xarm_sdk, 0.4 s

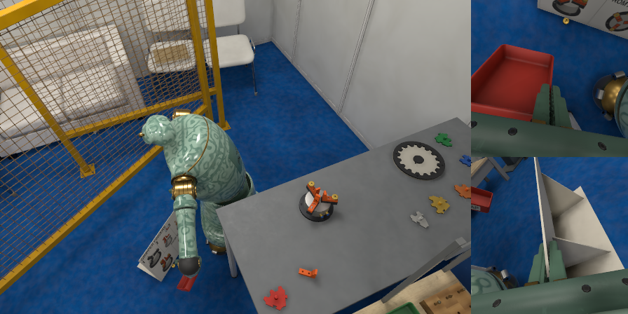R 355 -12 273, 34 76 -55, 79 -55 -27, 3. L 263 403 316, 19 -15 -97, -52 -85 3, 3. Base. Camera 0 1022 2093, -4 -62 -79, -99 12 -5
right.set_servo_cartesian([355.0, -12.2, 272.7, -154.3, -52.4, 34.3])
right.set_gripper_position(22)
left.set_servo_cartesian([263.4, 402.7, 315.9, 178.2, -14.1, -31.1])
left.set_gripper_position(26)
base.move(0.0, 0.0, 0.0)

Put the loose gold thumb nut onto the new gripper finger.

right.set_servo_cartesian([365.8, -5.6, 274.7, -153.9, -53.1, 42.8])
right.set_gripper_position(0)
left.set_servo_cartesian([261.7, 403.4, 316.1, 178.2, -14.0, -31.4])
left.set_gripper_position(3)
base.move(0.2, 0.2, 0.0)
